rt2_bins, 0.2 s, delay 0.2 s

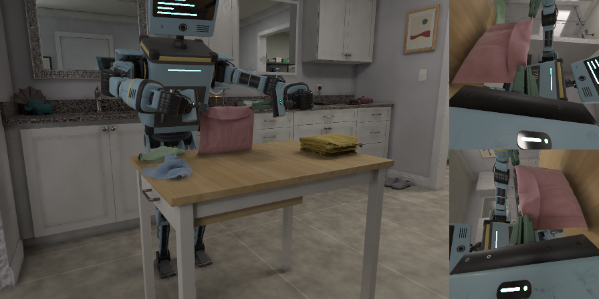R 531 -58 963, -52 84 -12, 21 -1 -98, 2. L 533 170 963, -52 -85 -11, -21 0 98, 3. Base. Camera 1614 -535 1017, -87 45 -18, 46 89 -1

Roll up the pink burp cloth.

0 124 125 135 128 156 128 255 124 126 135 128 154 128 243 128 128 128
